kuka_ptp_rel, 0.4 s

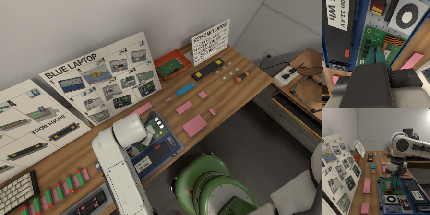R joints -111 50 100 119 -50 -101 -127, 585 197 43, 0 0 -100, 86 51 0, 7. Torso joints 493. Base. Head -35 68. Camera 489 162 569, 31 -22 -93, -57 -82 0

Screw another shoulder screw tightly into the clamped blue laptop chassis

PTP_REL {A1 4.50, A2 10.23, A3 5.29, A4 -0.73, A5 -6.53, A6 9.31, A7 36.51}
GRIP(0.0)
